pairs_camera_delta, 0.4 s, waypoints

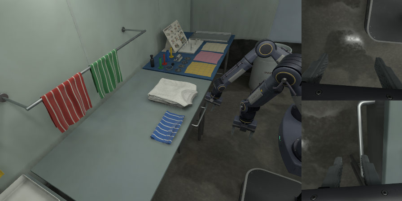R 426 58 1339, -9 71 70, -87 -40 29, 32. L 518 199 1056, 10 78 61, 87 23 -44, 80. Base. Camera 1772, -11 -78 -61

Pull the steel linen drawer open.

R: position x=-20 y=+17 z=+41 rotation rx=+1.2 ry=-1.9 rz=+2.1 | L: position x=+0 y=+0 z=+0 | base forward=+0 left=+0 turn_left=+0.0
